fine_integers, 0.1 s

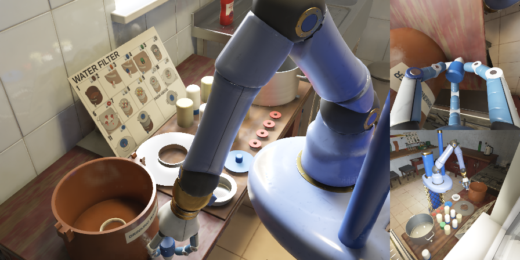R 252 349 78, 27 13 -95, -80 58 -15, 41, tips 0 -28 147, 24 14 146, -25 14 146. Base. Camera -144 671 805, 54 -57 -62, -73 -68 -1
25244,34899,7788,-13159,25111,-225,4063,0,-2819,14688,2404,1436,14614,-2492,1437,14637,0,0,0

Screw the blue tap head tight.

25298,34893,7765,-14830,24061,112,4055,0,-2786,14683,2418,1437,14617,-2497,1447,14632,1,13,-1
